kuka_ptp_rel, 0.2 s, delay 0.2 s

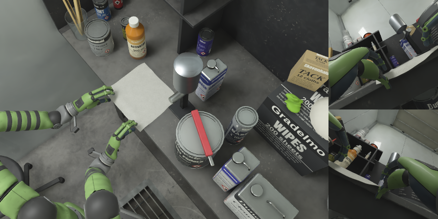R joints -62 84 2 91 -135 107 154, 511 333 0, 96 12 -24, 24 3 97, 45, tips 15 11 146, 23 70 144, 6 71 144. L joints -73 -51 -121 127 -83 -50 -10, 519 513 0, 87 -13 -48, -48 8 -88, 44, tips 15 -11 147, 23 -70 144, 6 -71 144. Torso joints 500. Camera 344 -68 1182, 25 29 -92, 77 -64 0

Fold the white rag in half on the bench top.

R: PTP_REL {A1 0.14, A2 -0.05, A3 -0.15, A4 -0.30, A5 -0.17, A6 -0.36, A7 -0.13}
R: GRIP(44.6)
L: PTP_REL {A1 -0.41, A2 -0.27, A3 0.10, A4 -0.26, A5 0.33, A6 0.29, A7 -0.27}
